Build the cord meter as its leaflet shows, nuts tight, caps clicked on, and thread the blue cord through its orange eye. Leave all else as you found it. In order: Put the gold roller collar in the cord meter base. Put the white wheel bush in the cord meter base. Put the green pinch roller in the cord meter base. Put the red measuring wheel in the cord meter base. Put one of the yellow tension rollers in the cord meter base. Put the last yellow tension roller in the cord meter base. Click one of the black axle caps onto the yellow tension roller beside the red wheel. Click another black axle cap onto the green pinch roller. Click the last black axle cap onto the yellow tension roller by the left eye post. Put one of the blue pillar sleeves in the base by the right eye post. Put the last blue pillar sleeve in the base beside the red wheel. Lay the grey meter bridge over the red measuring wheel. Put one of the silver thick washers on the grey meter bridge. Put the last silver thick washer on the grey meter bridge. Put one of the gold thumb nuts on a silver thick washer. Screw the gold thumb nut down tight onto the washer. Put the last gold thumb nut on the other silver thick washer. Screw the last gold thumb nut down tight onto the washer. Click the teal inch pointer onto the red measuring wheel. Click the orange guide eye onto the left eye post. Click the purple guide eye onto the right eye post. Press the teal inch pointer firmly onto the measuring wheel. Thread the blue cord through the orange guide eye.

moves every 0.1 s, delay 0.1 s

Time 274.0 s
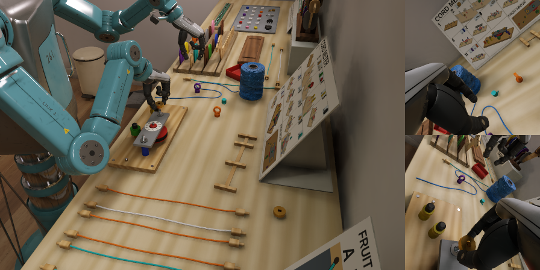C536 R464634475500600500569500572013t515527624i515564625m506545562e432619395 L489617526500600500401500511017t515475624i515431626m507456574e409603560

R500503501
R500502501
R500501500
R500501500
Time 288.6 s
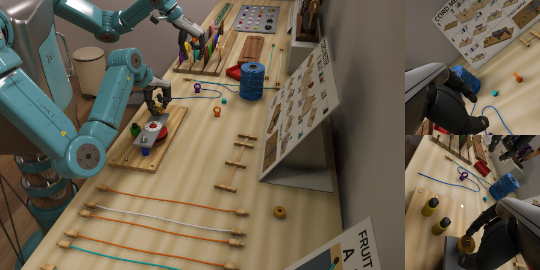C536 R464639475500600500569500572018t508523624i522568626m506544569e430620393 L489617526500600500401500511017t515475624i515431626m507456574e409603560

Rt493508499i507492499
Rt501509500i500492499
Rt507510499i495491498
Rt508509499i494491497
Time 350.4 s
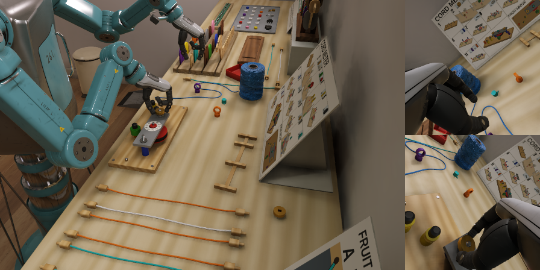C536 R464640475500600500597500523015t515525624i515567625m506543574e421624407 L489617526500600500401500511017t515475624i515431626m507456574e409603560

Ri500495500
Rt500504499i500496499
Rt501509499i501492498m500501498
R499500500t501511498i501491497m500500497
Rm500500497
Rt501511497i502489497m500500497
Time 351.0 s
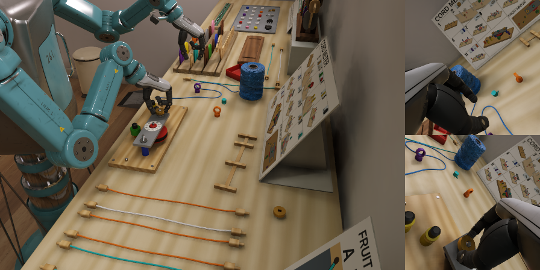C536 R464640475500600500597500523013t515526624i515565625m506543571e421624407 L489617526500600500401500511017t515475624i515431626m507456574e409603560

Rt501511497m500500497
Rt501511497m500500497
Rt501511498m500500497
Rt501512498i501488497m500500497
Rm500500497
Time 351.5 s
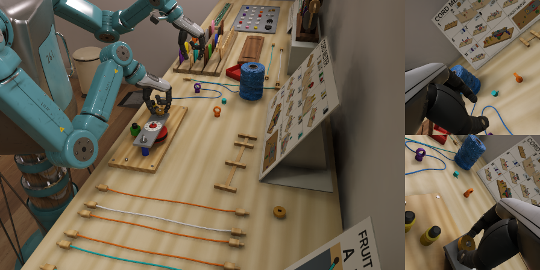C536 R464640475500600500597500523012t515527624i516565625m506544567e421624407 L489617526500600500401500511017t515475624i515431626m507456574e409603560

Rm500500497
hold
Rt502512497m500501498
hold
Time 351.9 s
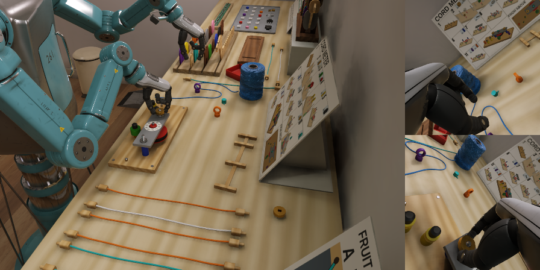C536 R464639475500600500597500523012t514527625i515565626m506544564e421624407 L489617526500600500401500511017t515475624i515431626m507456574e409603560

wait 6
Rt501507498i501493498
Rt500501500i500499500
Rt500499500i500501500
Rt500499500i500501500
Rt500498500i500502500
Rt500498500i500502500
Rt500495500i500506500m500499503
Rt501497500i500504500m500499507
Rm500499509
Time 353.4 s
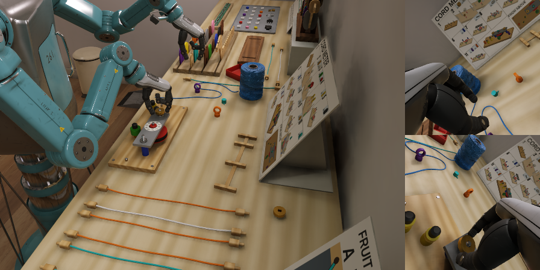C536 R464639475500600500597500523020t514522625i515571626m506544564e421624407 L489617526500600500401500511017t515475624i515431626m507456574e409603560

hold
Rm500500505
Rm500500502
Rm500501502
hold
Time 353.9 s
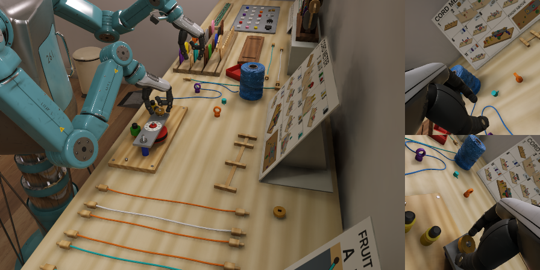C536 R464639475500600500597500523022t515521625i515572626m506543573e421624407 L489617526500600500401500511017t515475624i515431626m507456574e409603560

hold
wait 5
R500500500500495500500
R500500500500483500500
R501500500500473500500
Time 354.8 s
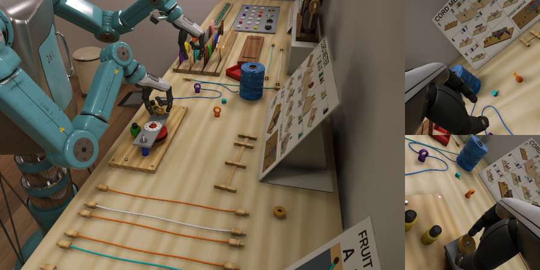C536 R464640475500600500596500529022t515521625i515572626m506544574e421624406 L489617526500600500401500511017t515475624i515431626m507456574e409603560

R501500500500470500500
R500500500500470500500
R500500500500471500500
R500500499500472501500
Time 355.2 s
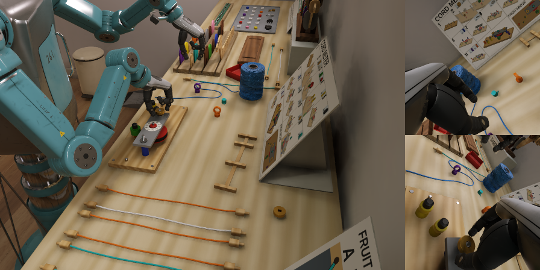C536 R464639475500600499574500567022t515521625i515572626m506544574e427622397 L489617526500600500401500511017t515475624i515431626m507456574e409603560

R500500500501472501500
R500500500501473501500
R500500500500474500500
R501500500500473500500
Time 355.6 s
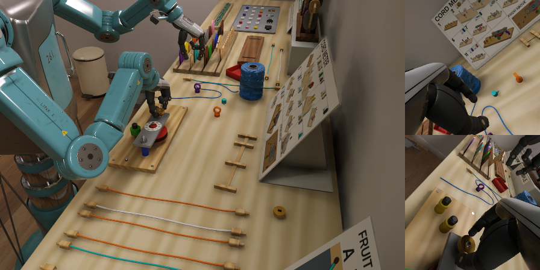C536 R464639475500600500542500591022t515521625i515572626m506544574e433617390 L489617526500600500401500511017t515475624i515431626m507456574e409603560

R500500500500472501500
R500500499500472501500
R500500500500471500500
R500500500500470500500
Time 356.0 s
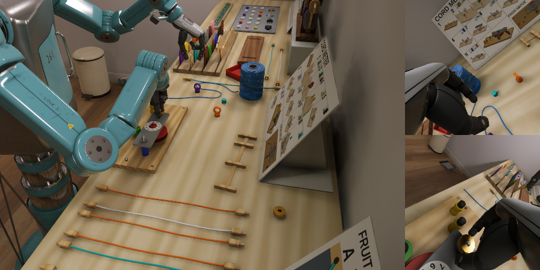C536 R465640475500600499502501600022t515521625i515572626m506544574e440612388 L489617526500600500401500511017t515475624i515431626m507456574e409603560

R500500500500469500500
R500500500500469500500
R500500500500469501500
R500500501500469501500
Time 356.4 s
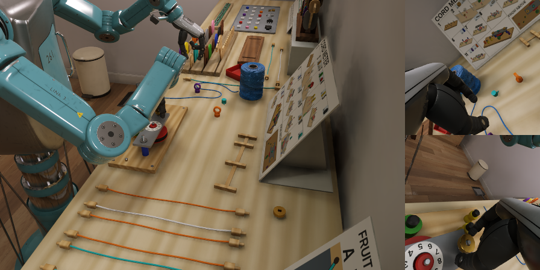C536 R465640475500600499458501591022t515521625i515572626m506544574e447606392 L489617526500600500401500511017t515475624i515431626m507456574e409603560

R500500501500469500500
R500500500500469499500
R500500500500468500500
R500500500499468500500
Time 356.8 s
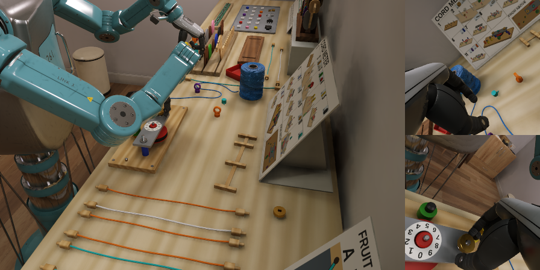C536 R464640475500600500422500562022t515521625i515572626m506544574e452601401 L489617526500600500401500511017t515475624i515431626m507456574e409603560

R500500500499469500500
R500499500500469500500
R500499500500469500500
R500500500500469499500
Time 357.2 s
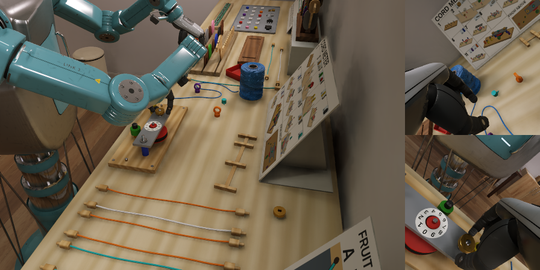C536 R464639475500600500402500520022t515521625i515572626m506544574e455594412 L489617526500600500401500511017t515475624i515431626m507456574e409603560

R500500500500469499500
R500500500500473500500
R500500501499484500500
hold
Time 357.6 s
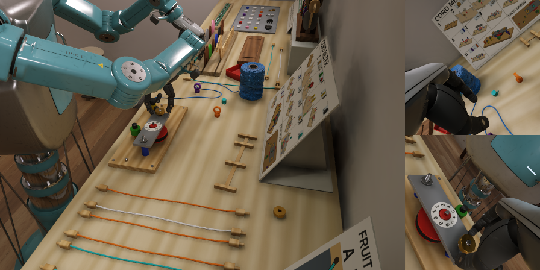C536 R464639475500600500402500479022t515521625i515572626m506544574e456589422 L489617526500600500401500511017t515475624i515431626m507456574e409603560

hold
hold
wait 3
Rt500505500i500494500
Rt500506500i500493500
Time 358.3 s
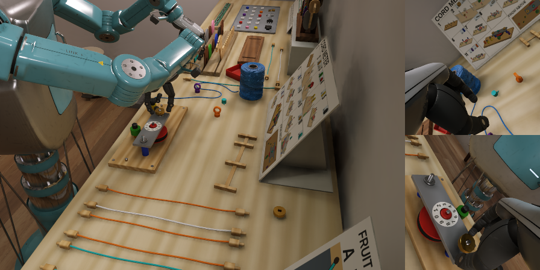C536 R465639476501600499403500478022t515521625i515572626m506544574e455588424 L489617526500600500401500511017t515475624i515431626m507456574e409603560

Ri500493500
Rt500505500i500498499
Rt500505500
R500500500t500501500i501494499
Rt500505498i501489498m500500499
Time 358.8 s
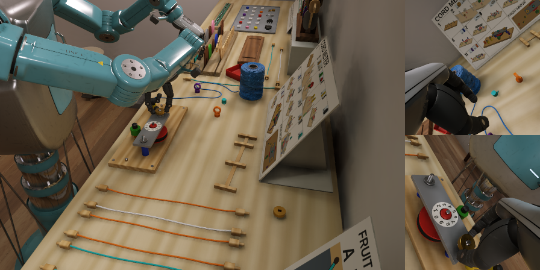C536 R464639476501600499403500478013t515528625i515569626m506544574e455588424 L489617526500600500401500511017t515475624i515431626m507456574e409603560

Rt501509497i502485497m500500497
Rt501512497i502484496
Ri502485496m500500497
Rt501511497m500500497
Rm500500497
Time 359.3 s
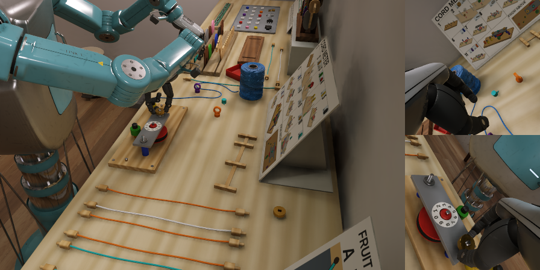C536 R464639475501600499403500478012t515528624i515566626m506544571e455588424 L489617526500600500401500511017t515475624i515431626m507456574e409603560

Rm500500497
R500500500
Rm500500497
hold
Rm500500497
hold
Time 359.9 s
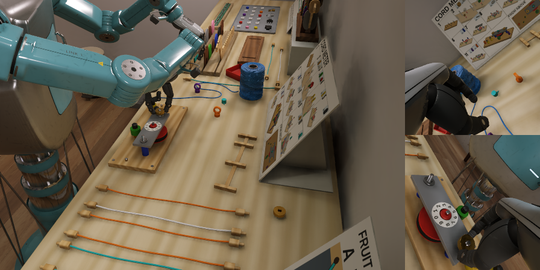C536 R464640475501600499403500478012t515528624i515566626m507544566e455589424 L489617526500600500401500511017t515475624i515431626m507456574e409603560

hold
Rm500501498
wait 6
R500500500500501500500
R500500500500505500500
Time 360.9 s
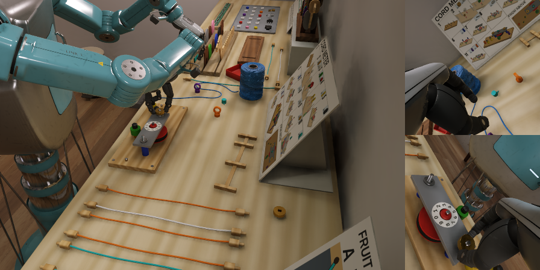C536 R464640475501600499403500478013t515528624i515566626m507545562e455589424 L489617526500600500401500511017t515475624i515431626m507456574e409603560

R500500500500509500500
R500500500501511500500
R500500500501512500500
R501500501500512500500
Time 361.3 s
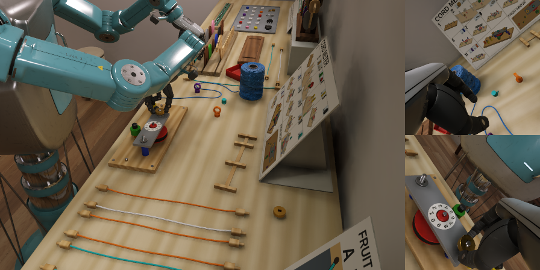C536 R464640475501600500400500490013t513527624i515565626m507545562e455590421 L489617526500600500401500511017t515475624i515431626m507456574e409603560

R500500501500510500500t505512497i502487496
R500500500500507500500
R500500499500505500500
R501500499500504500500
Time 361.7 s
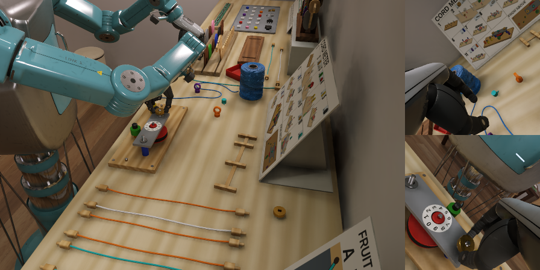C536 R464640476500600499400500503013t512527624i516565625m507545562e455592418 L489617526500600499401500511017t515475624i515431626m507456574e409603560

R500500499500504500500
R500500499500504500500
R500500499500504500500t507513497i501488497
R500500499500504500500
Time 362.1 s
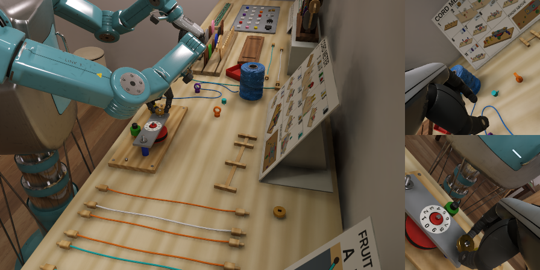C536 R464640476500600500400500508013t512527624i516564625m507545562e455593417 L489617526500600499401500511017t515475624i515431626m507456574e409603560

R500500499500504500500
R500500500499505500500
R500500500499508500500
R500500499500510500500
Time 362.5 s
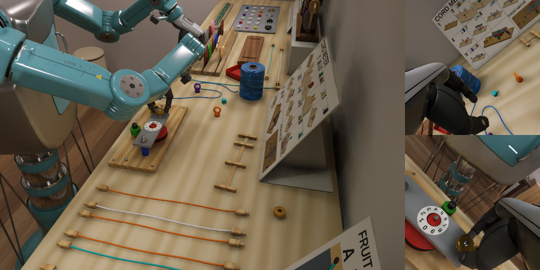C536 R464639476500600499401501515013t512527624i515564625m507545562e455593416 L489617526500600500401500511017t515475624i515431626m507456574e409603560

R500500499500510500500
R500500499500508500500t508513497i501490497
R500500500500505500500
R500500499500504500500
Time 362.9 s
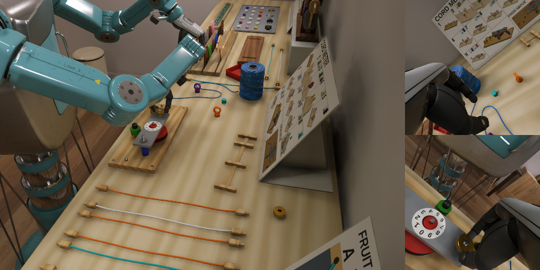C536 R464639476501600500404501527013t512527624i515563625m507545562e455595413 L489617526500600499401500511017t515475624i515431626m507456574e409603560

R500500499500504500500
R500500500500504500500
R500500500500504500500t509513497
R500500499500504500500
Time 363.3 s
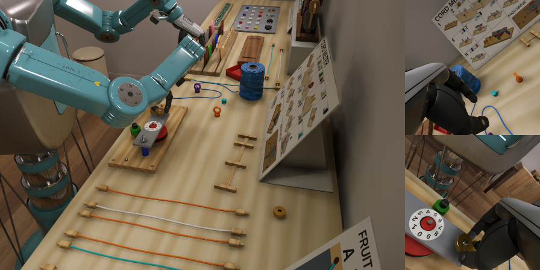C536 R464640477501600500405501532012t512527624i515563625m507545562e454596412 L489617526500600500401500511017t515475624i515431626m507456574e409603560

R500500499500504500500
R500500500500504500500
R500500500499504500500
R500500500500499500500
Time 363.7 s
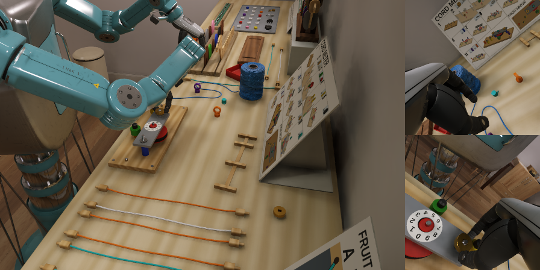C536 R464639477501600500407501537012t513527624i515563625m507545562e454596411 L489617526500600500401500511017t515475624i515431626m507456574e409603560

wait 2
R499500498
hold
Rt505509498i501494498
Rt501503500i500498500
Rt500499500i500501500
Rt500499500i500501500
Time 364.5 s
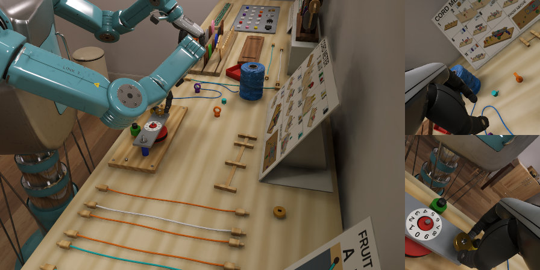C536 R464639477501600500407501536013t514527624i515564625m507545562e454596411 L489617526500600500401500511017t515475624i515431626m507456574e409603560

Rt501498500i500502500
Rt501498500i500502500
Rt502495500i500506500m500500502
Rt502495500m500498507
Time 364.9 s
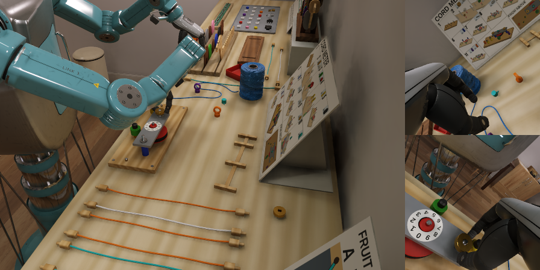C536 R464639477501600500407501536017t514524624i515567625m507545562e454596411 L489617526500600500401500511017t515475624i515431626m507456574e409603560

Rt501498500i500504500m500498508
Ri500502500m500499507
Rt500501500m500500505
Rm500500502
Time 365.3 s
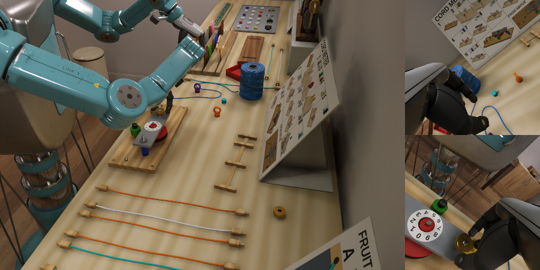C536 R464640477501600500407501536022t515521624i515572625m507543571e454596411 L489617526500600500401500511017t515475624i515431626m507456574e409603560

Rm500500502
hold
hold
Rm500501501
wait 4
R500500499500502500500
R500500499500505500500e502499493
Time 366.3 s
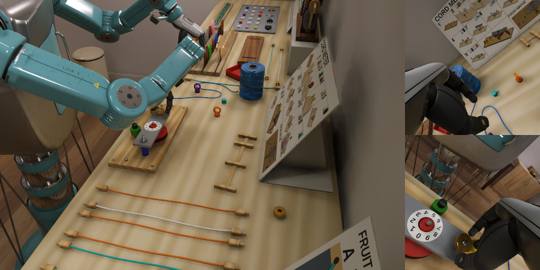C536 R464639477501600500407501536022t515521624i515572625m507544574e454596411 L489617526500600500401500511017t515475624i515431626m507456574e409603560

R500500499500507500500e504496489
R500500499500509500500e504496486
R500500498500511500500e502500486
R500500498500512501500e499503486
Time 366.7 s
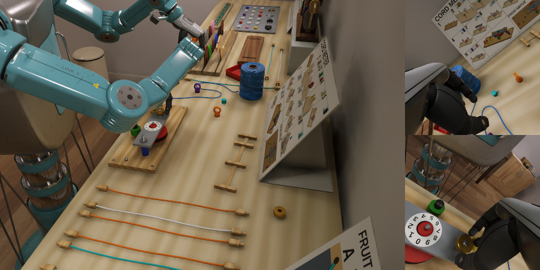C536 R464639476501600500412501547022t515521624i515572625m507544574e455595407 L489617526500600500401500511017t515475624i515431626m507456574e409603560

R500501498501512501500
R500501498501512500500
R500500499500511500500
R500500499500509500500
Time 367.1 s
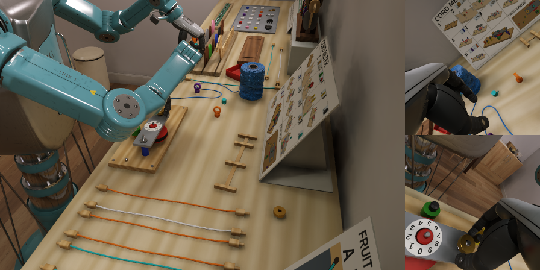C536 R464640476500600500420500560022t515521624i515572625m507544574e455597401 L489617526500600499401500511017t515475624i515431626m507456574e409603560

R500500499500507500500
R500500499500505500500
R500500500
hold
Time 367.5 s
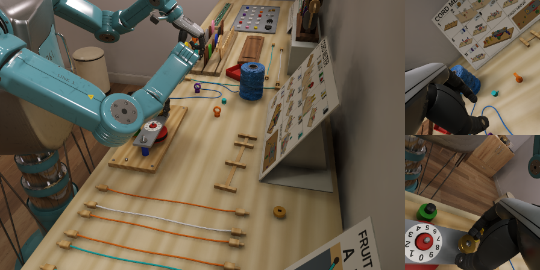C536 R464640475500600500427500569022t515521624i515572625m507544574e454598398 L489617526500600500401500511017t515475624i515431626m507456574e409603560

hold
Rt500505500i500495500
hold
Rt500505500i500494500
Rt500504500i500494500
Rt500503499i500495499
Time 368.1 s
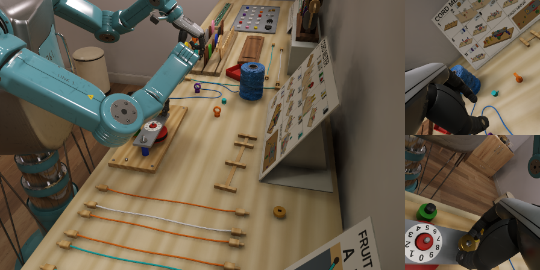C536 R464640475500600500427500569016t515525625i515568626m507544574e454599398 L489617526500600500401500511017t515475624i515431626m507456574e409603560

Rt501512497i502487496m500500498
Rt502521494i504480493m500500497
Rt502523493i504478492m500500497
Rt502524492i503477492m500500497
Rt501517495i501484495m500500497
Rt500510498i500490498m500500497
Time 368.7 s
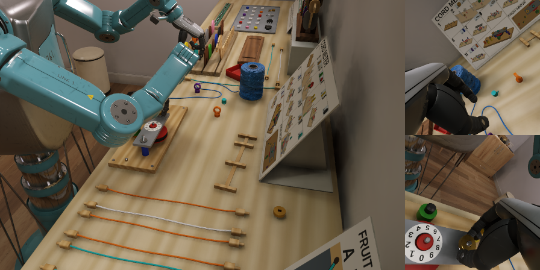C536 R464640475500600500427500569012t516527624i516566625m507544570e454599398 L489617526500600500401500511017t515475624i515431626m507456574e410603560

Rt501512497i502488497m500500497
Rt501510497i502489497m500500497
Rt501510498m500500497
Ri501489497m500500497
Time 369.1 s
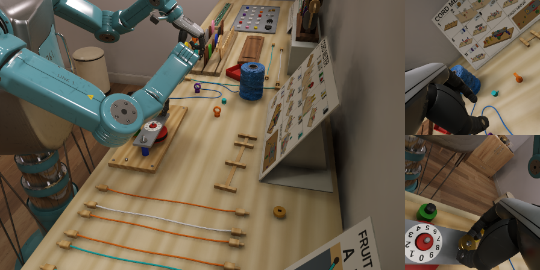C536 R464640475500600500427500569013t516527624i516566626m507544566e454599398 L489617526500600500401500511017t515475624i515431626m507456574e409603560

R500500500500501500500m500500497
R500500500500504500500
R500500500500505500500
R501500500500505500500
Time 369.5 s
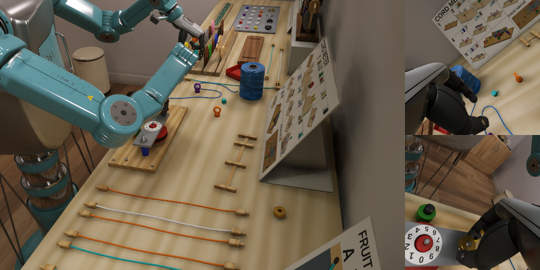C536 R464640475500600500430500571014t515526624i516566625m507544563e454599398 L489617526500600500401500511017t515475624i515431626m507456574e409603560

R501500500500506500500
R500500500500506500500
R500500499500505500500
R501500500500505500500
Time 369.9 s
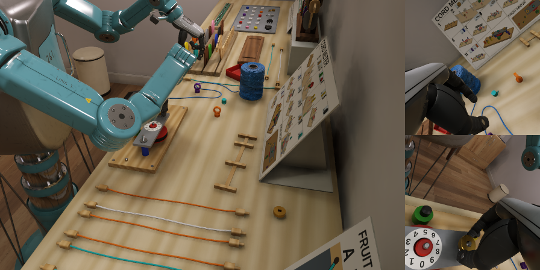C536 R464640475500600500436500576014t515526624i516566625m507544563e453600396 L489617526500600500401500511017t515475624i515431626m507456574e409603560

R501500500500506500500
R500500500500506500500t503512497i501489497m500501500
R500500500500505500500i501488497
R500500500500505500500t504513497
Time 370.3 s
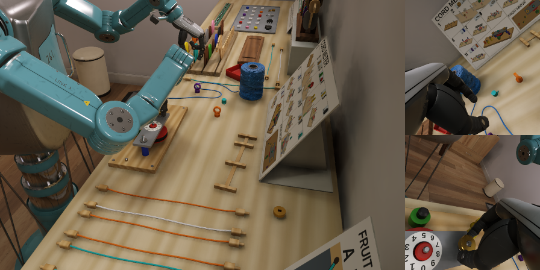C536 R464640475500600500442500581013t514527624i516566625m507544563e452601394 L489617526500600500401500511017t515475624i515431626m507456574e409603560

R500500500500506500500t504515496i502486496
R500500500500506500500t504517495i502484495
R500500500500505500500t504519494i502481494
R500500500500505500500t505521493i502479493
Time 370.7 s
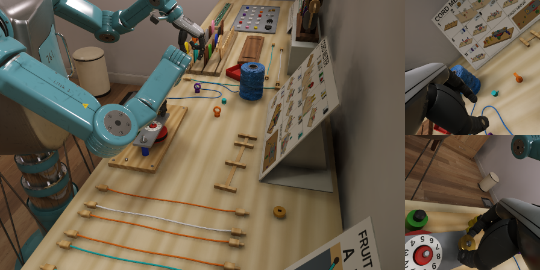C536 R464640475500600500448500586013t514528624i516565625m507545563e451601393 L489617526500600500401500511017t515475624i515431626m507456574e409603560

R500500500500506500500t506523493i503478492
R500500500500506500500
R500500500500506500500
R501500500500506500500
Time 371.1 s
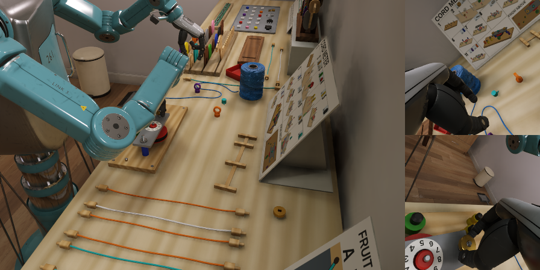C536 R464640475500600500455500590012t513528624i515565625m507545563e450602391 L489617526500600500401500511017t515475624i515431626m507456574e409603560

R500500500500505500500
R500500500500505500500
R500499500500505500500
R500499500500504500500
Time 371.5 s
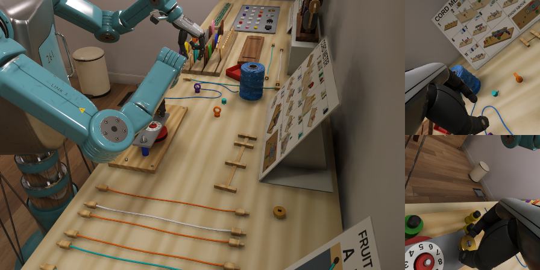C536 R464640475500600500462500592012t512528624i515564625m507545563e450603390 L489617526500600500401500511017t515475624i515431626m507456574e409603560

R501500500500503500500t509523493i503480493
hold
R500499499500502500500
R500500499500503500500
